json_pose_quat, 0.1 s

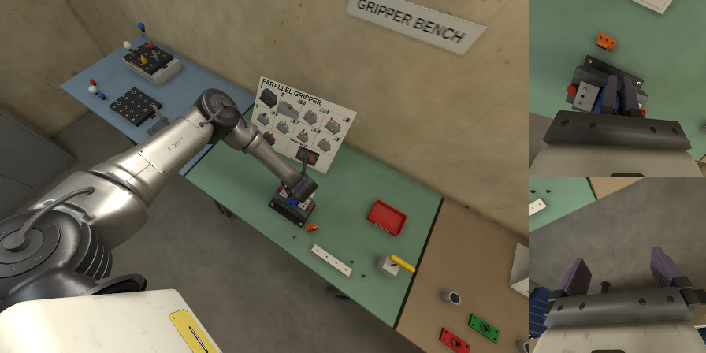R 368 -456 366, 0 0 -100, 0 -100 0, 94. L 533 176 137, 39 18 -90, 41 -91 0, 8. Base. Head 45 64. Camera 204 44 898, 31 31 -90, 71 -71 0
{"right": {"position": [0.368, -0.456, 0.366], "rotation": [0.000, -1.000, 0.000, 0.000], "gripper": 0.094}, "left": {"position": [0.533, 0.176, 0.137], "rotation": [0.047, -0.954, -0.206, -0.213], "gripper": 0.008}, "base": [0.000, 0.000, 0.000], "head": [0.784, 1.119]}

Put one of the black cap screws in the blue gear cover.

{"left": {"position": [0.533, 0.176, 0.136], "gripper": 0.000}, "base": [0.000, 0.000, -0.001]}
